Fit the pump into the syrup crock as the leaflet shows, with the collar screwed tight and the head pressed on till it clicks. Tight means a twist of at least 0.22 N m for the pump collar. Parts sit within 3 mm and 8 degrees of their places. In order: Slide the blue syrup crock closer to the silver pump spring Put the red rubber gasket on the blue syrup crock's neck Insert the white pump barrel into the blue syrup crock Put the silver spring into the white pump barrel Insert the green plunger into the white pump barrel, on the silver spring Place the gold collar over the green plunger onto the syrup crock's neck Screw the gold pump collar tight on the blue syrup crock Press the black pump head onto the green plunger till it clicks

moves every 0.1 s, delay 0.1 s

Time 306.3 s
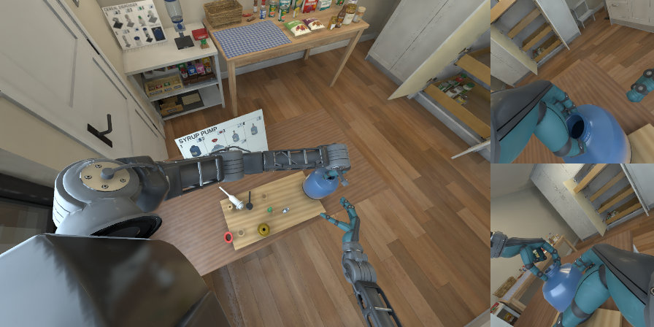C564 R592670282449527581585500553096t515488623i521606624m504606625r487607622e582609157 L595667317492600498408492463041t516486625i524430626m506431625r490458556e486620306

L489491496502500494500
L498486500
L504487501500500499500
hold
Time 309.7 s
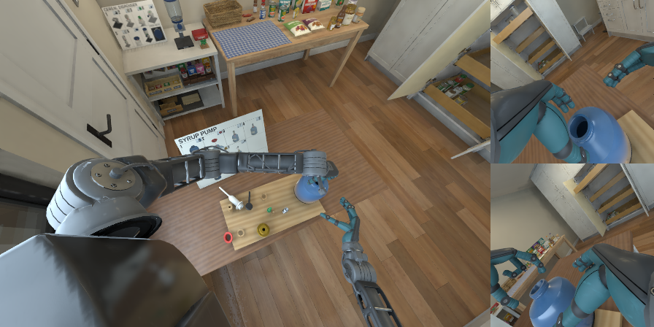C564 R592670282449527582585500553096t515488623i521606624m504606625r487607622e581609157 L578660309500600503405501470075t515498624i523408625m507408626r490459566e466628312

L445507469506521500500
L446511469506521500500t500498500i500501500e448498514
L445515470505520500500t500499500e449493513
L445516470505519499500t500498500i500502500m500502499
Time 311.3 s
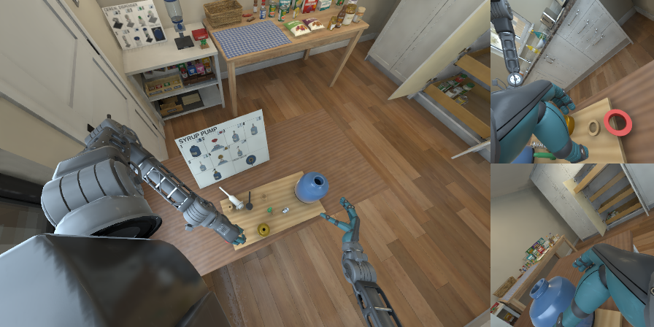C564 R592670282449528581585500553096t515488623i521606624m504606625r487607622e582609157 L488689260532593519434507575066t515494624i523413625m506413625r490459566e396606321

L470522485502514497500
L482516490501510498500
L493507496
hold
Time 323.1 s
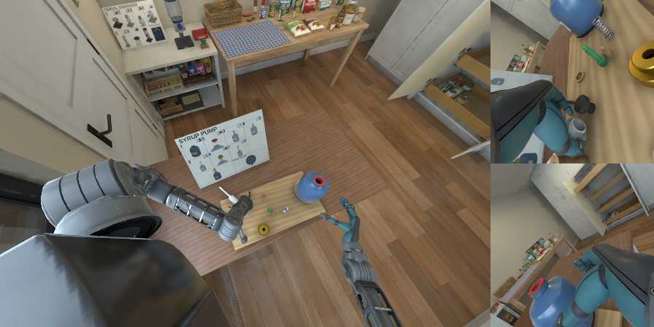C564 R592670282449527582585500553096t515488623i521606624m504606625r487607622e582609157 L496700290475594522433500426030t515484625i515421625m506457574r490460566e409635297

Lt501489498i501513498m500500498r500500498
Lt500497500i500504500m500500501r500500501
Lt500490499i500509499m500500498r500500498
Lt499498501i499502501m500500502r500500501
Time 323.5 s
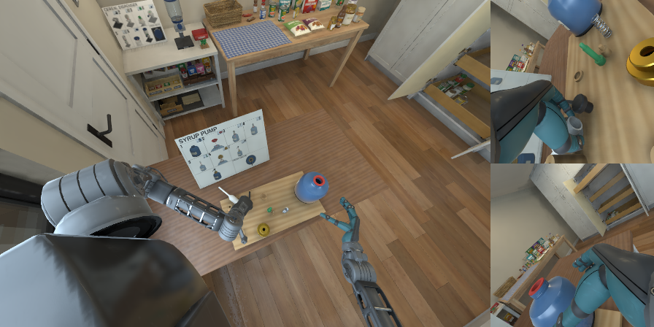C564 R592670282449527582585500553096t515488623i521606624m504606625r487607622e582609157 L496701290475594522433500426021t516478624i516429625m506457573r490460565e409635297

Li499503500m500500501
Lt500498500i500503500
Lt500495500i500504500
Li500504500
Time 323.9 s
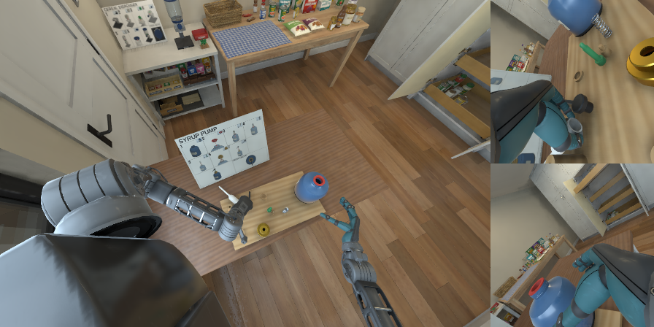C564 R592670282449527582585500553096t515488623i521606624m504606625r487607622e582609157 L496701290475594522433500426015t515474624i515433625m506457574r490460566e409635297

L500499500t500497499
L500496500t501489497i502511497m500500498r500500498
L499492501t502481494i503519494m500500497r500500497
L499488502t502479493i503520493m500500497
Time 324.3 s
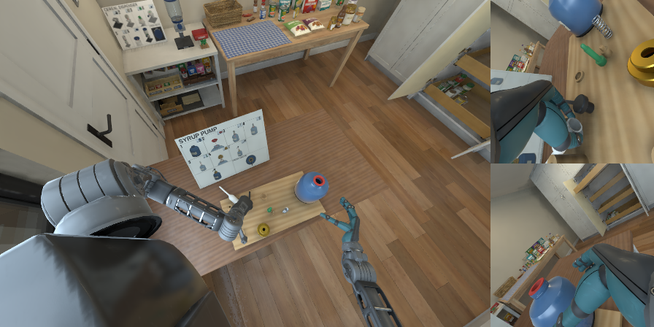C564 R592670282449527582585500553096t515488623i521606624m504606625r487607622e582609157 L496700290475594522433500426013t515473624i516434625m506457573r490460565e409635297

L498484502t503477493i503520493m500500497r500500497e498496507
L498480502m500500497r500500497e498495508
L498478502m500500497e497495507
L498485502m500500497r500499497e498497504
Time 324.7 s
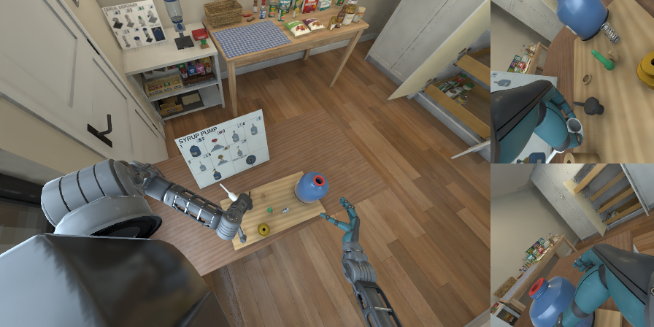C564 R592670282449527582585500553096t515488623i521606624m504606625r487607622e582609157 L496692291476594522433500426012t514473625i517435625m506457569r490460561e408633299

hold
Lm500500497r500499497
hold
L501498500t505476493m500500497r500499498
L506487501497499497500
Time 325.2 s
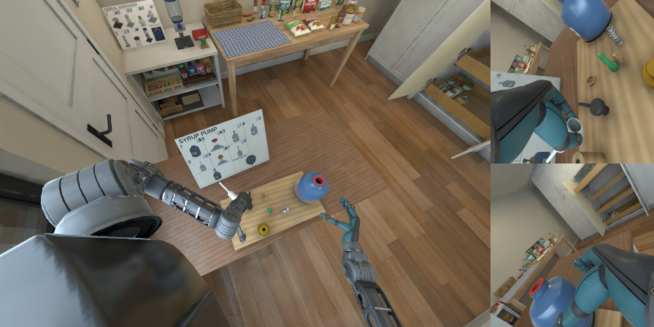C564 R592670282449527582585500553096t515488623i521606624m504606625r487607622e582609157 L495690291475594522433500426012t514473625i517435625m506457566r490459558e407632301

L512474503494498494500
L521464507492497491500m500498499r500499499
L530459510490496489500
L536458511488495488500
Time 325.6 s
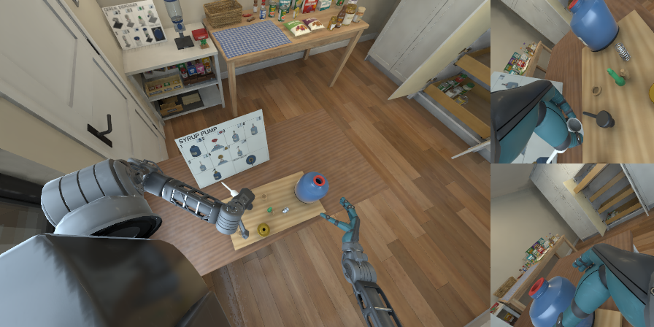C564 R592670282449527582585500553096t515488623i521606624m504606625r487607622e582609157 L500680292483597514435500424012t515473625i517435625m506456563r490457556e407632302

L538458511488495488500e520506505
L540459511488495487500e524507504
L541459511489495486500e527509502
L541461511489495486500
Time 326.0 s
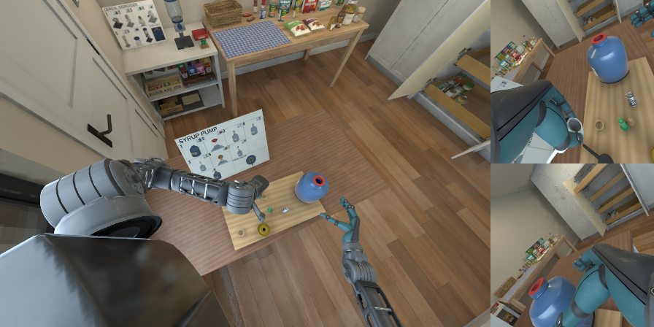C564 R592670282449527582585500553096t515488623i521606624m504606625r487607622e582609157 L517662296501600496440497420013t515473625i517435625m506455563r490457556e416634304

L541462511489496486500t505476492i501519494
L542462512489496485500
L543463512489495485500
L543465512489495485500
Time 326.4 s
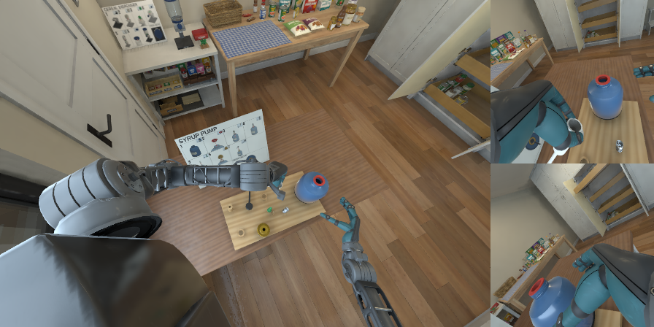C564 R592670282449527582585500553096t515488623i521606624m504606625r487607622e582609157 L536645301522596480445496417012t517472624i515435625m506455563r490457556e429638303

L544465511490495484500t501479493
L544466512490494484500
L545468512490494483500e534500495
L546470512489494482500e531499494
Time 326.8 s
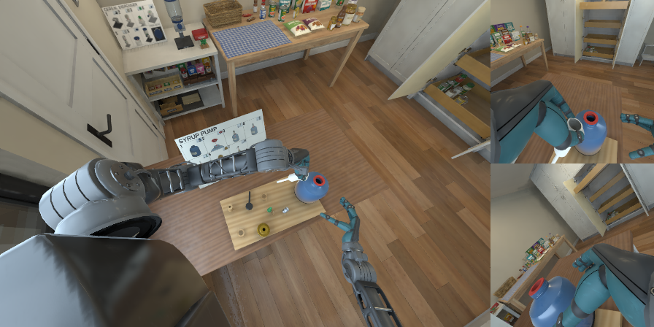C564 R592670282449527582585500553096t515488623i521606624m504606625r487607622e582609157 L555629305545584469450494414012t518471624i515434625m506455563r490457556e445640301

L545474512489494482500
L541486510490494481500e517501489
L534499508491495483500e504501496
L518507504495497489500e496501500
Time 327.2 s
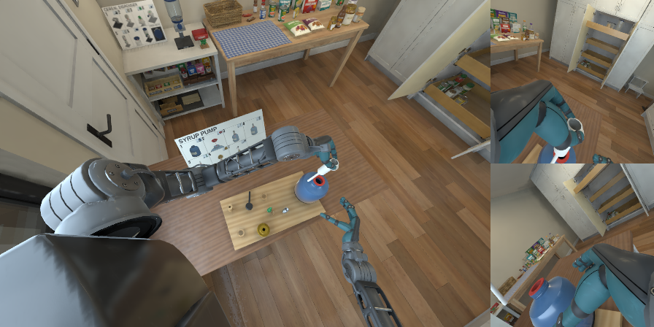C564 R592670282449527582585500553096t515488623i521606624m504606625r487607622e582609157 L575618310567563461456493411012t518471624i515434625m506455563r490457556e457640298

L506508502t500480493i504521493
L500507500500499499500
hold
hold
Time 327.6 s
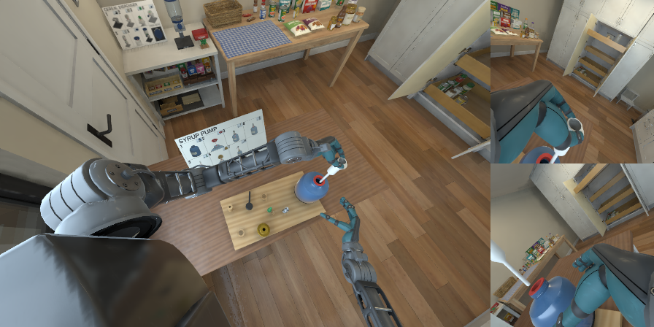C564 R592670282449527582585500553096t515488623i521606624m504606625r487607622e582609157 L580620311574554461457493410012t517471624i516434625m506455563r490457556e456640297

hold
L498506499504500497500
L497514499508500495500
L497525498506500497500
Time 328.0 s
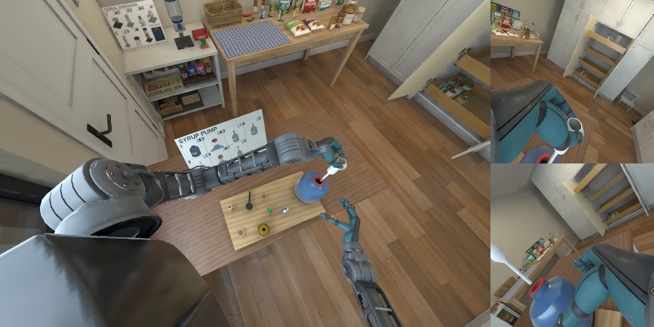C564 R592670282449527582585500553096t515488623i521606624m504606625r487607622e582609157 L580621311575554462458495410012t516471624i516434625m506455563r490457556e454641297

L499531499
L500537500
L500541500
L500538500e489503494
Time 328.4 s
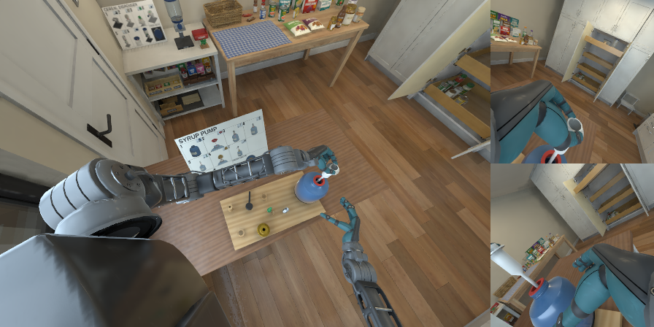C564 R592670282449527582585500553096t515488623i521606624m504606625r487607622e582609157 L580634311576554465458501409012t516471624i516434625m506455563r490457556e448643293

L500532500
L499530500
L500531499
L500531499
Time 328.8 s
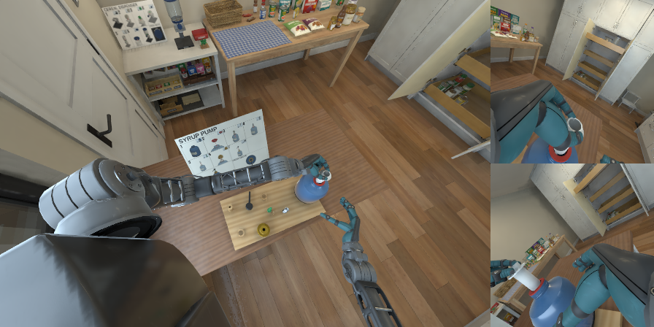C564 R592670282449527582585500553096t515488623i521606624m504606625r487607622e582609157 L580648311577554465458501409012t516471624i516434625m506455563r490457556e444644290

L500527500
L499521501
L499515500
L500508500
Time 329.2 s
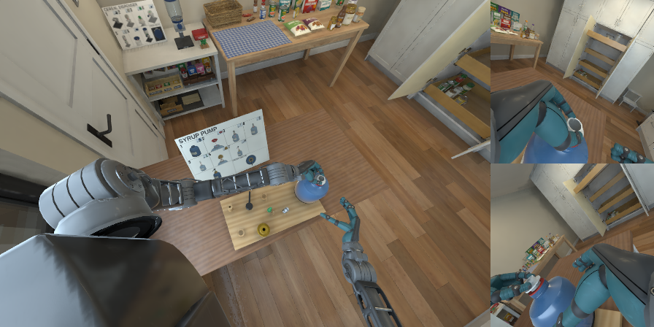C564 R592670282449527582585500553096t515488623i521606624m504606625r487607622e582609157 L580660311577554465458501409012t516471624i516434625m506455563r490457556e443645287

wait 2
Lt500485496i501516495
Lt500495499i500506499
Lt500501500i500499500
Lt500503500i501497500
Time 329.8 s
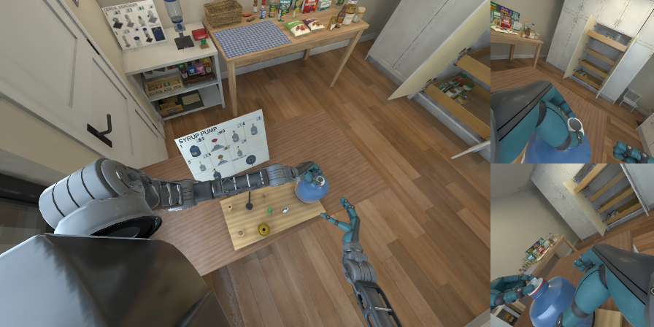C564 R592670282449527582585500553096t515488623i521606624m504606625r487607622e582609157 L580662311577554465458501409013t517472624i516434626m506455563r490457556e443645287

Lt500505500i501495500
Lt499511500i500489500m500501505r500502504
Lt498509500i498488500m500502507r500501505
Lt498505500i498493500m500502507r500501505
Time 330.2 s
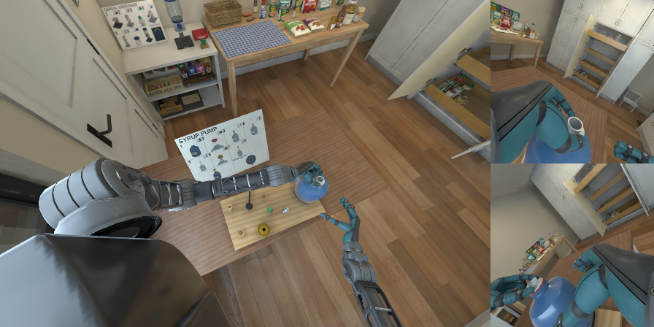C564 R592670282449527582585500553096t515488623i521606624m504606625r487607622e582609157 L580662311576554465458501409024t517480624i517426626m506456565r490458558e443645287

Lt499501500i499500500m500500506r500501506
Lm500500505r500501505
L500497500i500502500r500501504
L500484500501501501500
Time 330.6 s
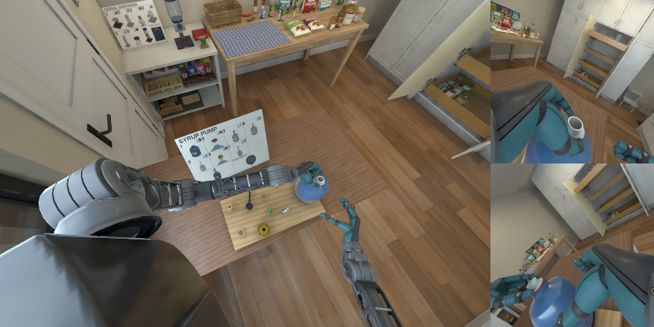C564 R592670282449527582585500553096t515488623i521606624m504606625r487607622e582609157 L580662311576554465458501409028t515483624i515423625m506457573r490459565e443645287

L498471498502501503500e501496511
L491466491506503511500
L481471482510505520500
L475485475512506524500
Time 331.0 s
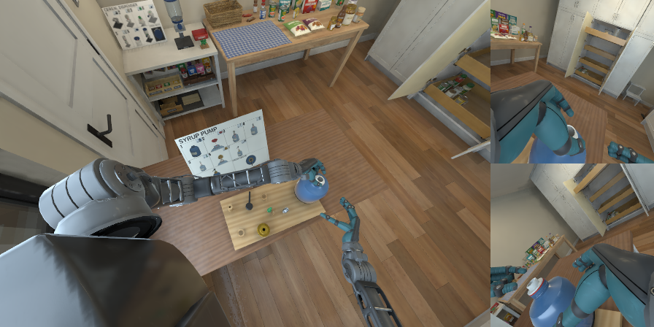C564 R592670282449527582585500553096t515488623i521606624m504606625r487607622e582609157 L577651308569564466455502411027t515483624i515424625m506457574r490460566e443644291

L472502472513506525500
L471516471515506525500
L471525471515506525500
L472535471515506525500e505500501
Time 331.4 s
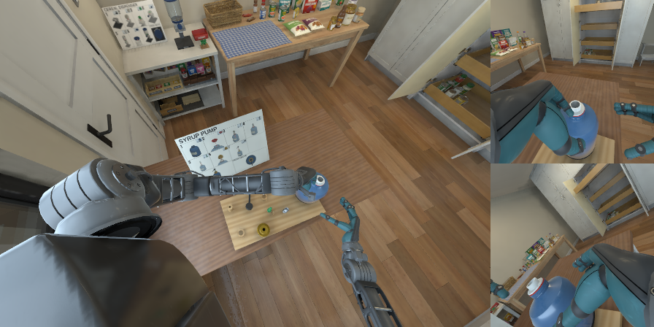C564 R592670282449527581585500553096t515488623i521606624m504606625r487607622e582609157 L564654297539590478447502415027t515483624i515424625m506457574r490460566e445643294

L474544472515506524500
L479550478513505520500
L485550483510504515500
L491544490506503510500
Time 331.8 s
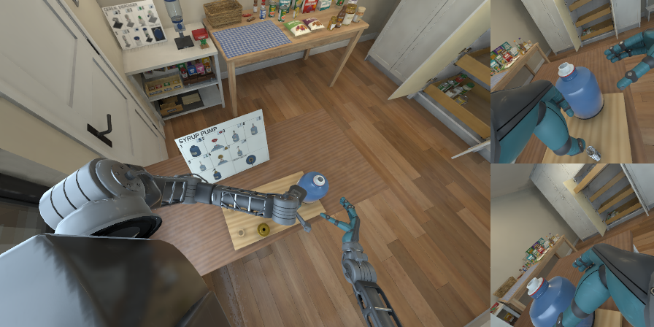C564 R592670282449527582585500553096t515488623i521606624m504606625r487607622e582609157 L553673287507600495441501420027t515483624i515424625m506457574r490460566e446643293

L495534495504502505500
L498519498502501502500
hold
hold
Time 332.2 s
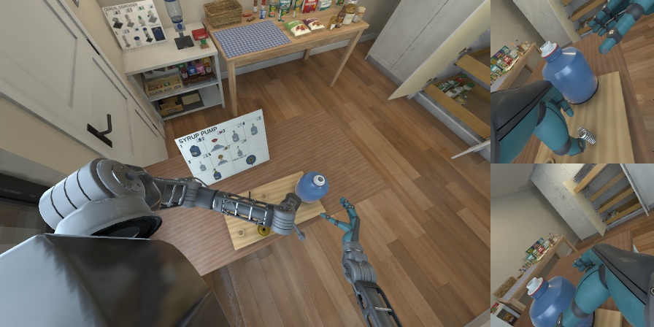C564 R592670282449527582585500553096t515488623i521606624m504606625r487607622e582609157 L550685285500600500439500421027t515483624i515424625m506457574r490460566e446644290

hold
hold
Lt500503501i500496501m500500505
Lt500512502i503486502m499498521
Lt500522501i504480501m498478542
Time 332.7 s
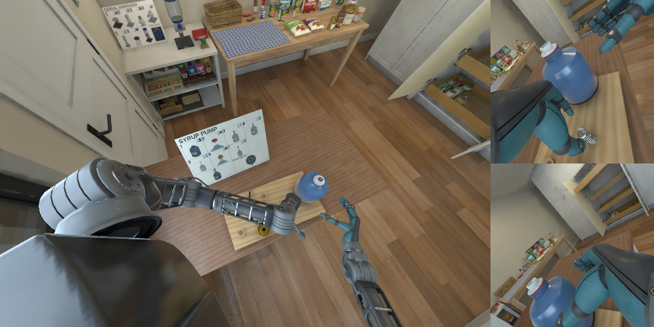C564 R592670282449527582585500553096t515488623i521606624m504606625r487607622e582609157 L551685285500600500439500421028t515483625i515423626m506457575r490460566e446644290

Lt500524498i507477498m499445544
Lt500517497i506485497m501447528
Lm502460508
Lm501482500
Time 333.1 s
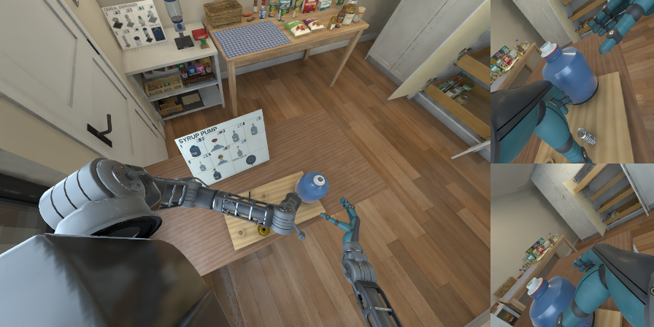C564 R592670282449527582585500553096t515488623i521606624m504606625r487607622e582609157 L551685285500600500439500421094t515510624i523396625m505406626r490460566e446644290

hold
L500501500t500495501i500506501m500506499
L499504500t500484501i500512501m500511499
L498506500i500513501m500511500e499499503
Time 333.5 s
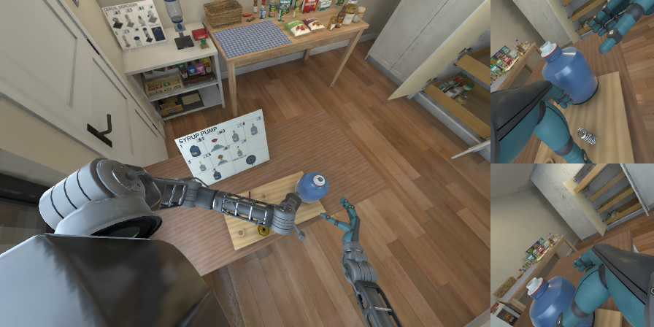C564 R592670282449527582585500553096t515488623i521606624m504606625r487607622e582609157 L551686285500600500439500421095t515509624i523399626m506399625r490460566e446644290

L498508501t500488500i500510500m500512500
L500508501t500489500i500510500m500512501
L500511500t500486500i500510500m500512500
L500513499t500487500i500510500m500512500
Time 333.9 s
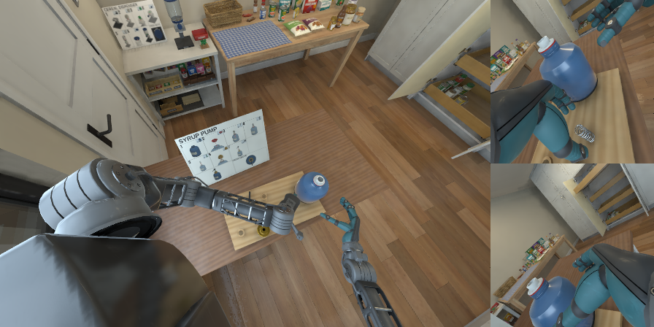C564 R592670282449527582585500553096t515488623i521606624m504606625r487607622e582609157 L550689285500600500439500421062t515491625i523414626m506414626r490460566e446644291

L500512500t500490500i500511500m500512500
L500510500t500501500i500500499m500501500
Lt500495499i500503499m500503499r500500499
L500502500t500501500i500502500r500500501
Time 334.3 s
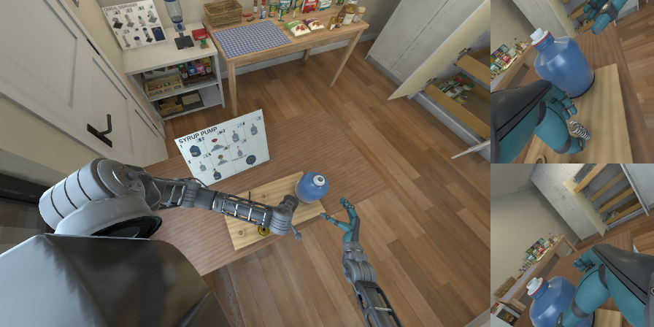C564 R592670282449527582585500553096t515488623i521606624m504606625r487607622e582609157 L550694285500600500439500421044t515482625i523422625m506424626r490460566e445644290

Lt500496499i500506500m500505499r500500499
Lt500497500i500503500m500504500r500500501
Lt500496500i500505500m500504501
Li500504500m500504501
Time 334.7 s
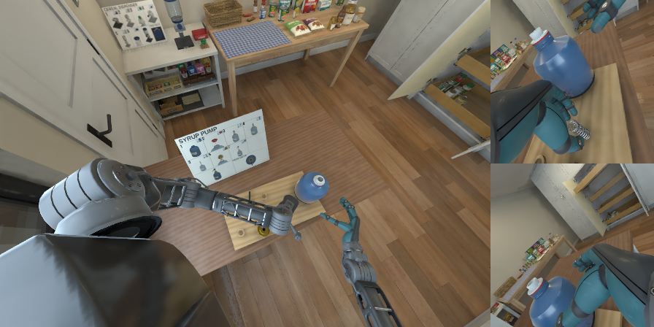C564 R592670282449527582585500553096t515488623i521606624m504606625r487607622e582609157 L550694285500600500439500421035t515477624i523427625m506428625r490460566e445644290

Lt500497500i500505500m500504500
Lt500497500i500505500m500505500
Lt500496500i500505500m500505500
Li500505500m500505500
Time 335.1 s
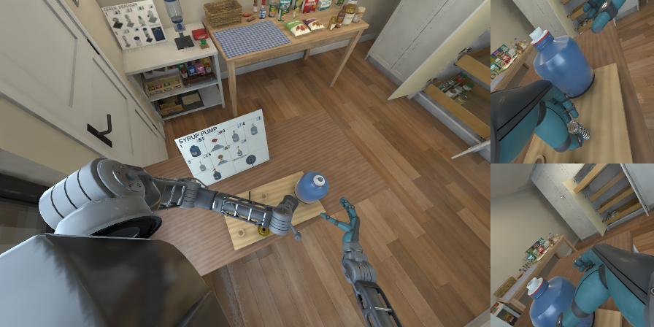C564 R592670282449527582585500553096t515488623i521606624m504606625r487607622e582609157 L550694285500600500439500421025t515474624i523433625m506434625r490460566e445644290

Lt500496500i500505500m500505500
Lt499496500i500505500m500505500
Li500505500m500505500
Lt500499500i500505500m500505500
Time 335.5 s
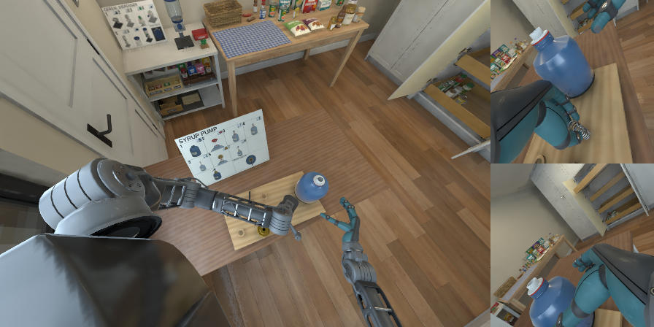C564 R592670282449527582585500553096t515488623i521606624m504606625r487607622e582609157 L550694285500600500439500421016t515470624i523439626m506440626r490460566e445644290

Li500501500m500501500
Lt501493498i500502499m500502498r500500499
Lt501488497i499503499m500503498r500500497
Lt501487496i499505498m500505497
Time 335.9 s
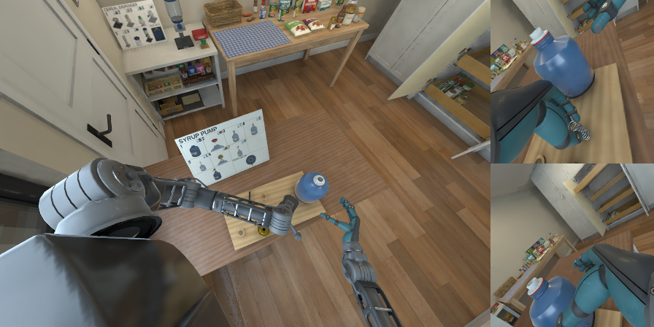C564 R592670282449527582585500553096t515488623i521606624m504606625r487607622e582609157 L550694285500600500439500421014t515470624i524441626m506441625r490460566e445644290

Lt501489497r500500497
L500498500i499507497m500506497r500500497
L500494500i499507498m500506498
L500490500t500489497r500500497
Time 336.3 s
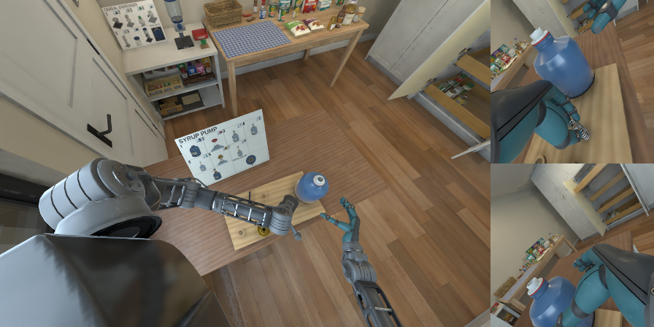C564 R592670282449527582585500553096t515488623i521606624m504606625r487607622e582609157 L550693285500600500439500421012t515469624i524441625m506441625r490460562e445644290

L500486500
L500488500r500499497
L500494500
L500498500
